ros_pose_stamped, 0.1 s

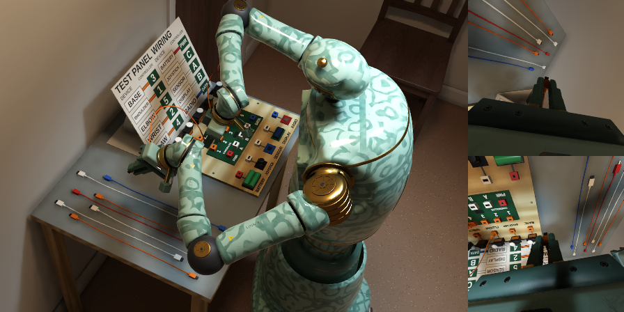R 421 -50 193, 28 -4 -96, 18 98 1, 12. L 608 85 182, 73 -11 -67, 68 7 73, 12. Base. Camera 310 1056 1433, 2 -65 -76, -99 -13 9
right_pose: {position: {x: 0.4208, y: -0.0496, z: 0.1933}, orientation: {x: 0.092, y: 0.986, z: -0.008, w: 0.141}}
right_gripper: {position: 0.0119}
left_pose: {position: {x: 0.6084, y: 0.0854, z: 0.1816}, orientation: {x: 0.639, y: 0.654, z: 0.236, w: 0.329}}
left_gripper: {position: 0.0119}
base: {forward: 0.0000, left: 0.0000, turn_left: 0.000}

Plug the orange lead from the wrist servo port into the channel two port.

right_pose: {position: {x: 0.4509, y: -0.0795, z: 0.2103}, orientation: {x: 0.065, y: 0.979, z: -0.010, w: 0.191}}
right_gripper: {position: 0.0000}
left_pose: {position: {x: 0.5943, y: 0.0747, z: 0.2041}, orientation: {x: 0.472, y: 0.785, z: 0.173, w: 0.362}}
left_gripper: {position: 0.0000}
base: {forward: 0.0001, left: 0.0001, turn_left: 0.000}
